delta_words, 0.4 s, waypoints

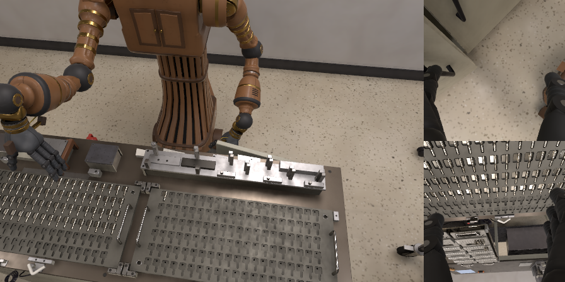R -532 776 416, -4 94 -34, 99 -1 -13, 126, tips 0 -75 145, 23 74 147, 0 74 147, -23 74 147. L 8 1280 743, -49 81 -31, -52 1 85, 126, tips 0 75 145, 23 -102 130, 0 -74 146, -23 -103 129. Camera 1758, -2 84 55, 100 2 0

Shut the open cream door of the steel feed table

R right 0 tipaway 1 L left 18 near 55 tipnear 1 ccw 1 tipleft 1t500501500i500497497r500500500
